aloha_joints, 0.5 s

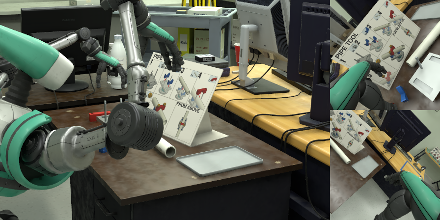R joints 169 66 -76 105 -76 115 -138, 429 -286 384, 0 0 -100, 100 0 0, 96, tips 15 -12 123, 21 106 124, 4 106 125, -13 107 122, -28 104 102. L joints 135 50 -90 54 109 -74 -29, 734 364 167, 0 0 -100, -83 55 0, 79, tips 14 0 125, 24 -94 126, 6 -94 125, -10 -40 63, -22 -39 57. Torso joints 31. Base. Camera -452 -1378 700, 62 73 -29, 77 -64 0
[2.349, 0.877, -1.579, 0.946, 1.906, -1.293, -0.514, 0.82, 0.014, 0.000, 0.125, 0.024, -0.094, 0.126, 0.006, -0.094, 0.125, -0.010, -0.040, 0.063, -0.022, -0.039, 0.057, 2.954, 1.160, -1.326, 1.831, -1.328, 2.004, -2.404, 1.00, 0.015, -0.012, 0.123, 0.021, 0.106, 0.124, 0.004, 0.106, 0.125, -0.013, 0.107, 0.122, -0.028, 0.104, 0.102, 0.031, 0.000, 0.000, 0.000]

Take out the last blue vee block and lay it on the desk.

[2.426, 0.904, -1.544, 1.004, 1.878, -1.386, -0.450, 0.93, 0.015, 0.005, 0.125, 0.024, -0.099, 0.126, 0.006, -0.099, 0.125, -0.010, -0.040, 0.065, -0.021, -0.039, 0.060, 2.954, 1.159, -1.326, 1.830, -1.329, 2.004, -2.404, 1.00, 0.015, -0.012, 0.123, 0.021, 0.106, 0.124, 0.004, 0.106, 0.125, -0.013, 0.107, 0.122, -0.028, 0.104, 0.102, 0.031, 0.000, 0.000, 0.000]
